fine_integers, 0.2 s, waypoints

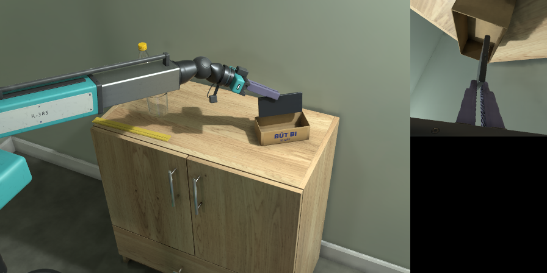R 817 -557 950, 45 -76 -46, 79 58 -20, 8. Camera -553 -1040 1943, 68 38 -63, 45 -89 -4
81732,-55726,94982,8436,19705,-7720,802

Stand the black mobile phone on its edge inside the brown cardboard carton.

81706,-55740,94392,8432,19707,-7743,35
